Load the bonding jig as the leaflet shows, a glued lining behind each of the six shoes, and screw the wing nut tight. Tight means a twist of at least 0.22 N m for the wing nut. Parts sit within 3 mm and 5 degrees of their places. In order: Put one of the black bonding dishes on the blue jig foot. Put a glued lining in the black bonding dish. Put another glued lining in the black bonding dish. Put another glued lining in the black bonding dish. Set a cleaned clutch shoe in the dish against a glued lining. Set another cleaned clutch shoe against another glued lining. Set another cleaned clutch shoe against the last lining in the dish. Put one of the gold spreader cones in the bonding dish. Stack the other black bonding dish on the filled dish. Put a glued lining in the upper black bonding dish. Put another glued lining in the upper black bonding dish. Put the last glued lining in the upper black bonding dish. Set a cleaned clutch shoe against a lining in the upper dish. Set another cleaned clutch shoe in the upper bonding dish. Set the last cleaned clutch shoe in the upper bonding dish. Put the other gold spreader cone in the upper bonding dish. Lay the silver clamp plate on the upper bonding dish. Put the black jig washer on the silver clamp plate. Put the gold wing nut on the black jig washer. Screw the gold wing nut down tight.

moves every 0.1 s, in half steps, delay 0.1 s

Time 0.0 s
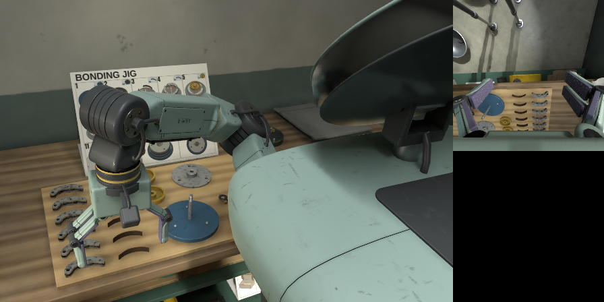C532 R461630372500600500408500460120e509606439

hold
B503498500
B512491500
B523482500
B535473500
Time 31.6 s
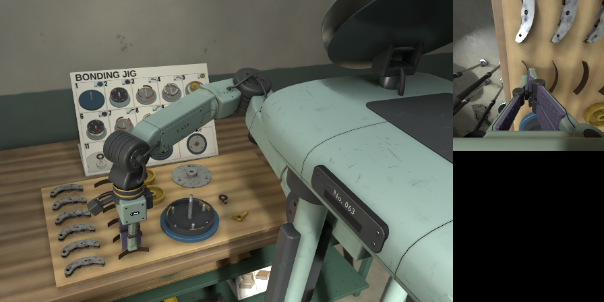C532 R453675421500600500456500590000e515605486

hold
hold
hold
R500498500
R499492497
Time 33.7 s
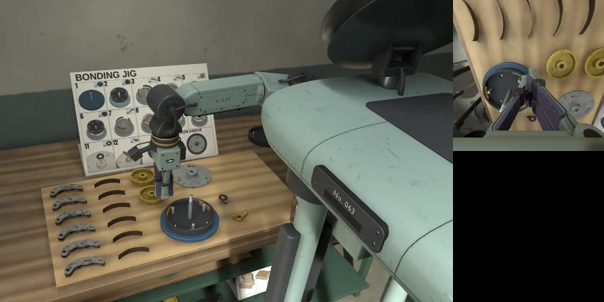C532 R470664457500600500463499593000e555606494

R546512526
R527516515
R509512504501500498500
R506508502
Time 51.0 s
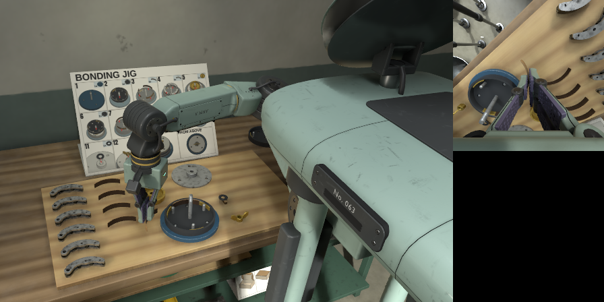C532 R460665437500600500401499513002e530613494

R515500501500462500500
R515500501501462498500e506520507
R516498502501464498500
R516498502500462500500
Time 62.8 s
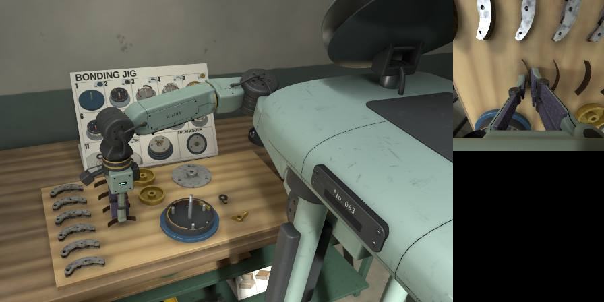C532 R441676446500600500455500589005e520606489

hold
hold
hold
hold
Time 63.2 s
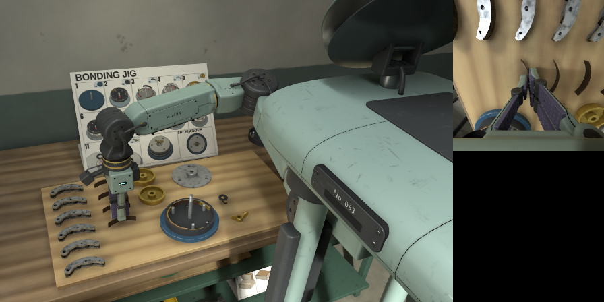C532 R441676446500600500455500589002e520606489

hold
hold
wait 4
R501496498
R501492498
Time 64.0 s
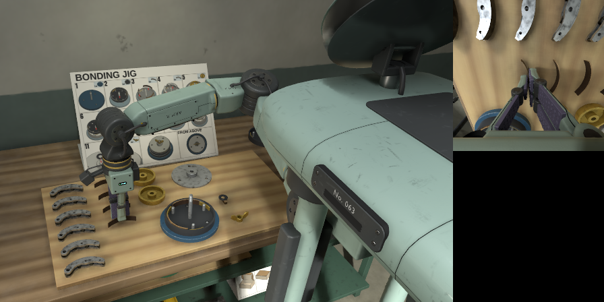C532 R441676446500600500455500589002e520606489

R500484500
R503476503500502500500
R513466509500508500500
R527462519500514500500
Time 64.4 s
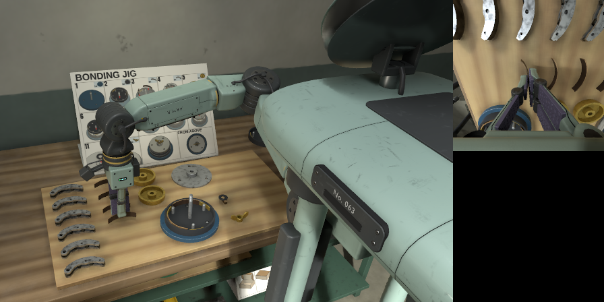C532 R442671447500600500457500590002e522604489

R543466527500524500500e549504517
R554476532500532500500e558518522
R556490532500536500500
R559496531501538498500
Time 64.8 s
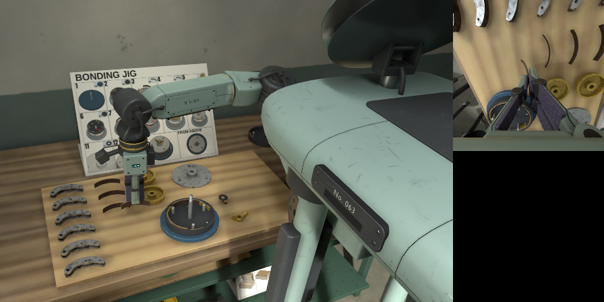C532 R452665453499600500476500597002e534604492

R561498530501540498500
R559500529499540497500
R559500529498540499500
R559500529500540500500
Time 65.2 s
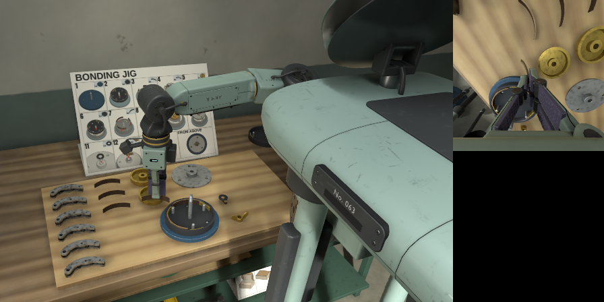C532 R463665459500600500502500600002e545603493

R556500528500538500500e565504499
R555502525501540498500e558528505
R547502516501540498500
R542498508500540500500
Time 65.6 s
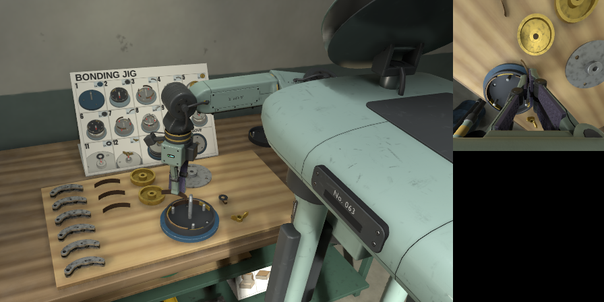C532 R475665464500600500530500595002e559604493

R540496502500538500500
R542500503498538499500
R539502504498538499500e542494491
R539500504500540500500
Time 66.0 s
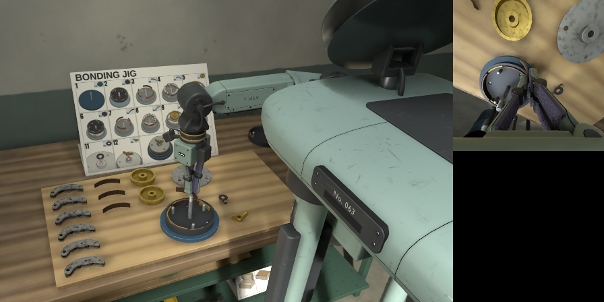C532 R484665465500600500558500581002e571603491

R537500499501540498500
R533500493501540498500e531506493
R527500485500540500500e521524502
R523500479500538500500
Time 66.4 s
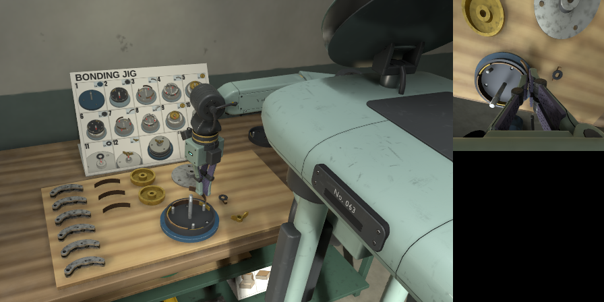C532 R491665464500600501579500561002e578604489

R520498476498538499500
R520498476498540499500
R521498478500540500500e517494489
R521500478500540500500e513518501
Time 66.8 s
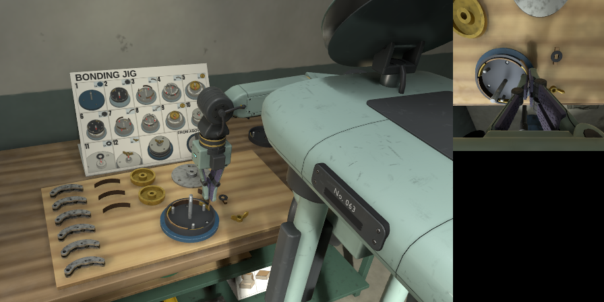C532 R495665459500600501593500536002e581601487

R515502473498540499500
R506502468498538499500
R502500467501538498500e487488499
R500498466500540500500e481510510
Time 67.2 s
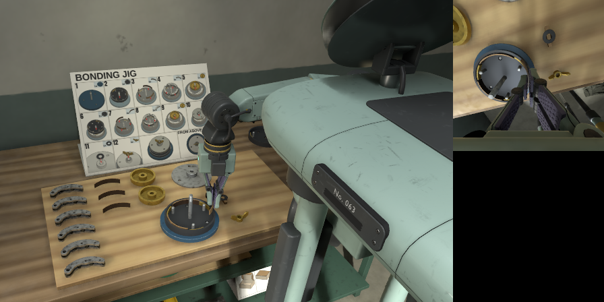C532 R497665453500600501600500509002e581601487

R500500466500540500500
R499504470500536500500e484488502
R500510478500524500500
R500514494
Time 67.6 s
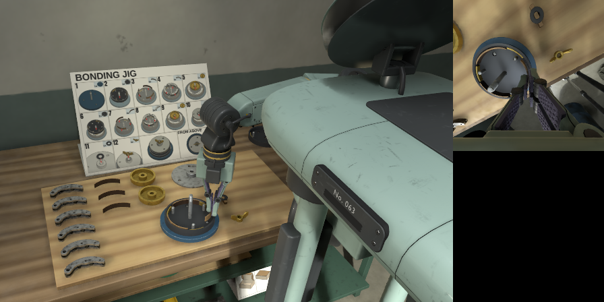C532 R497665447500600501599500485002e578600488

R500512500
R500508500
hold
hold
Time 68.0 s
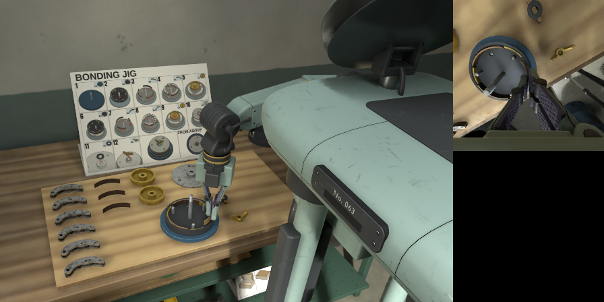C532 R497668447500600500599500484002e577601488

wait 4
R500502500498502499500
R500504500499502497500
R499506502500502496500
R500508500
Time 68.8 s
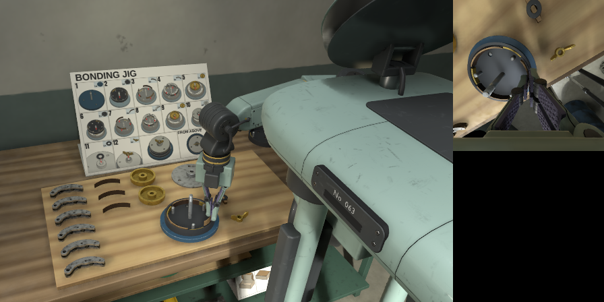C532 R497668447502600500599498483002e576600489

R500508500
R503508499
hold
R500504500
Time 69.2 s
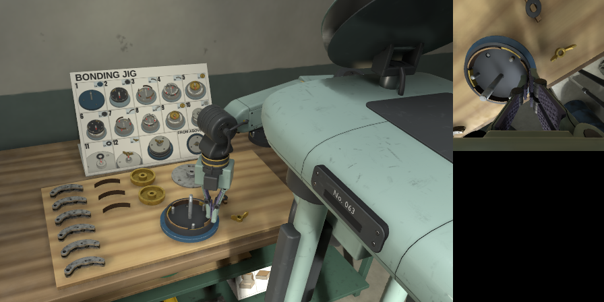C532 R498670447502600500598498483002e576601489

hold
hold
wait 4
R500502500
hold
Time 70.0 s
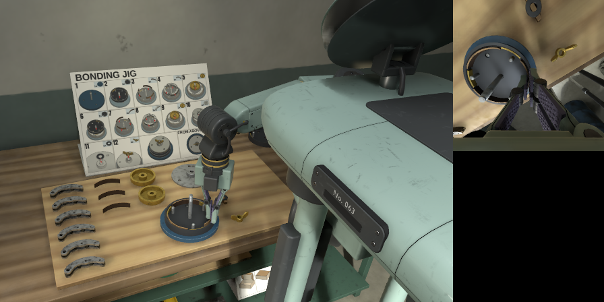C532 R498670447502600500598498483002e576601489

hold
R500500500500500500514
hold
R500500500500500500509
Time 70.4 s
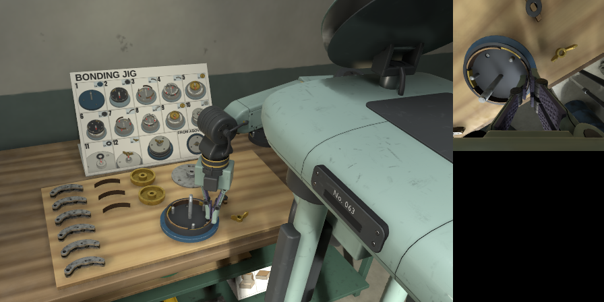C532 R497670447502600500598498483011e576601489

hold
R500500500
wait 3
R500496500
R500492500500500500504
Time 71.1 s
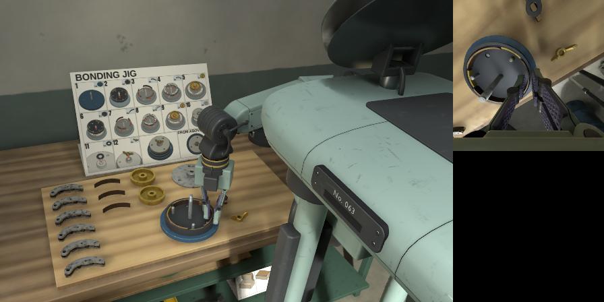C532 R498670447502600500598498483013e576601489

R503486499
R502480501
R502480505500490500500
R504486512499480502503
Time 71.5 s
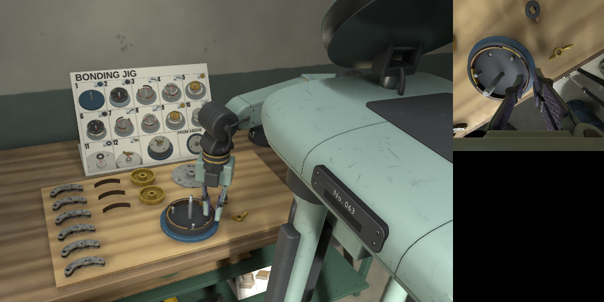C532 R498667447502600500599498483017e577600488

R504492517499470502500
R505496521501464503500
R505498521501460503500
R503500520500462500500
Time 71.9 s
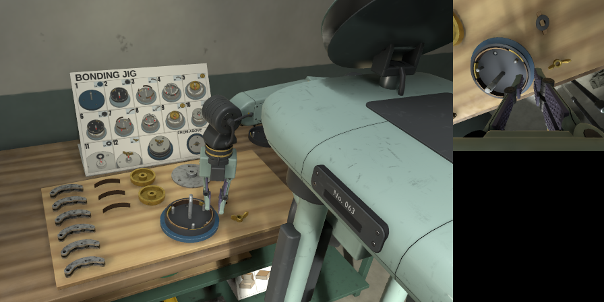C532 R499665451500600500600500506020e580604489

R498500521500462500500
R495500519500462500505e498530510
R495500519500460500500
R493500519500462500500
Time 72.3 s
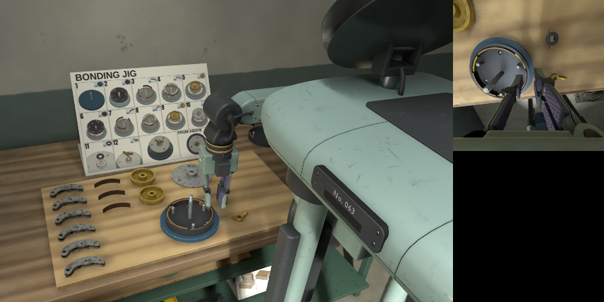C532 R498665455500600500593500537026e581611491

R491502518502462501496
R489502517502462501500
R488500515500462500500
R487498516500460500500
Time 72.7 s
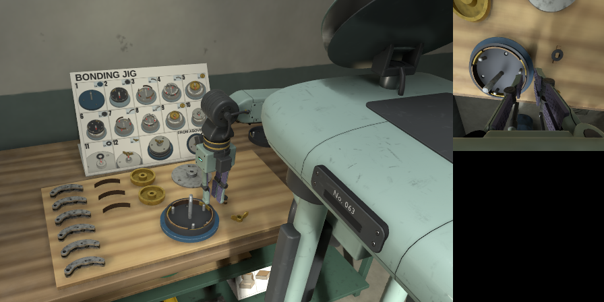C532 R496665459500600500579500561022e580615492

R485500516501460498500
R484500513501462498500
R485500511500462500500
R484500513502462501500e490500505
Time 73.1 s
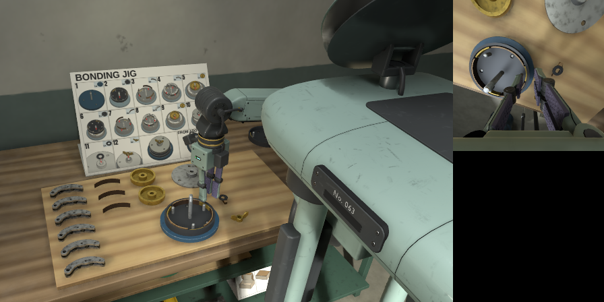C532 R493665462500600500559500581022e576618494

R483500511502462501500e492480499
R482500508500460500500
R482500508500460500500
R479500509500462500500
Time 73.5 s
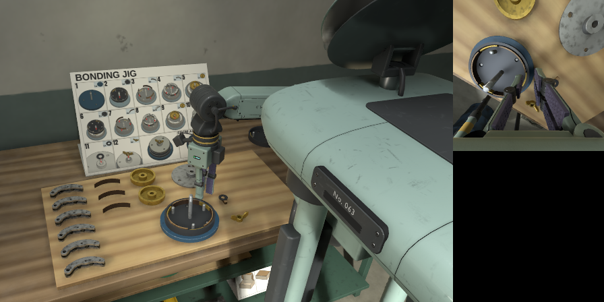C532 R489665464500600500534500594022e573617494

R479500505500462500500
R480500503500462500500
R480500501500462500500
R480502501500462500500
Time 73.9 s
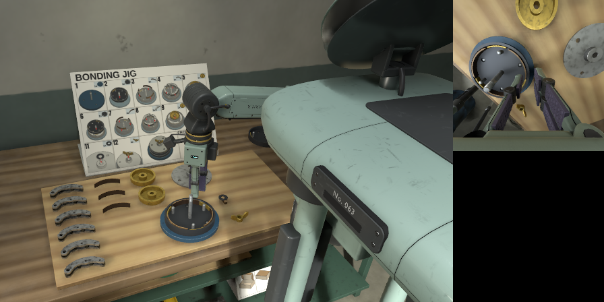C532 R485665465500600500507500600022e568619496

R478504500500460500500e479500505
R477504498500460500500e485476501
R478504496501462503500
R482506495502464501500
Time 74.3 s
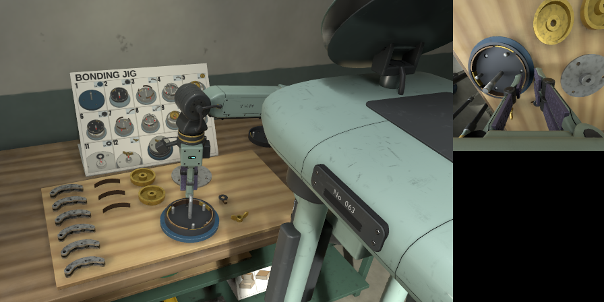C532 R481666464500600500482500598022e565617496

R488510498500474500500
R492514499500488500500
R496518499499496502500
R498518499
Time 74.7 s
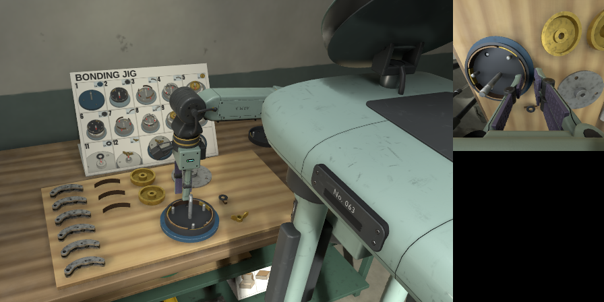C532 R479668464500600501467499594022e562618497

R502516501500500500500
R502514501
R502512501
hold
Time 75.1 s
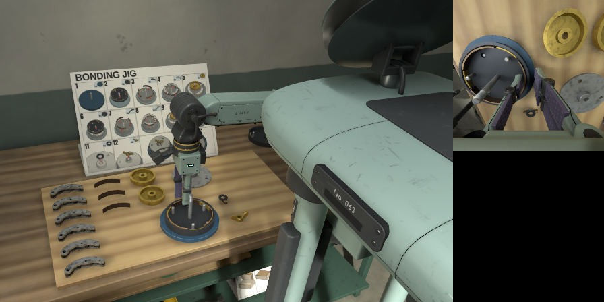C532 R479672464500600501466499594022e562620497

R500504500
hold
R500500500
hold
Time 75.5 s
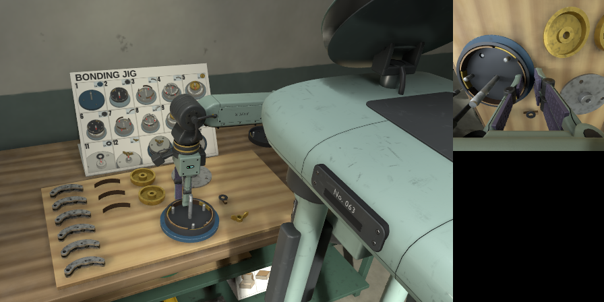C532 R479672464500600501466499594022e562620497

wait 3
R499500502
hold
R501500503
R501500503
R499500504
